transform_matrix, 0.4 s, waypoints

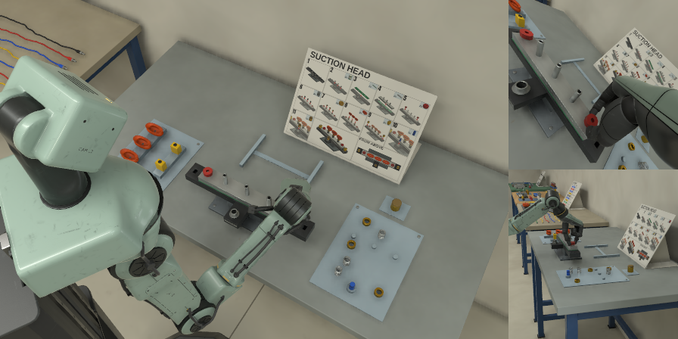R 483 164 111, 0 0 -100, 60 80 0, 10, tips 13 35 148, 21 76 150, 8 53 78, -13 49 71. Base. Camera 104 -464 1326, 24 54 -81, 89 -45 -4
matrix: -0.804 0.595 -0.005 0.483 0.595 0.804 0.004 0.164 0.006 0.000 -1.000 0.111; gripper: 0.010; thumb: 0.013 0.035 0.148; index: 0.021 0.076 0.150; middle: 0.008 0.053 0.078; ring: -0.013 0.049 0.071
base: 0.000 0.000 0.000

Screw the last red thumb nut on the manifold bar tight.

matrix: -0.565 0.825 0.002 0.485 0.825 0.565 -0.001 0.161 -0.002 0.001 -1.000 0.111; gripper: 0.000; thumb: 0.026 0.063 0.139; index: 0.026 0.048 0.139; middle: 0.008 0.053 0.076; ring: -0.013 0.051 0.068
